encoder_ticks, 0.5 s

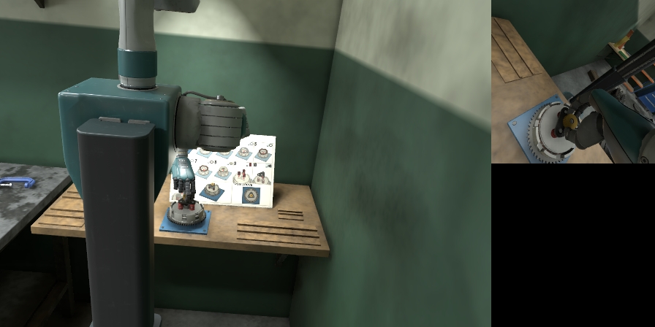R joints 75 8 -106 52 103 -102 -157, 518 -49 103, 0 -1 -100, -92 -38 0, 23, tips 15 29 124, 24 66 125, 6 66 125, -10 40 61, -21 40 55. Torso joints 842. Base. Camera -720 -205 757, 92 -3 -38, 0 -100 9
2904,2136,845,2639,3216,893,258,23,15,29,124,24,66,125,6,66,125,-10,40,61,-21,40,55,842,0,0,2048

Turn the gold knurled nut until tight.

2872,2250,935,2679,3356,1033,644,7,19,61,111,21,49,119,5,49,118,-10,42,56,-21,41,52,842,0,0,2048
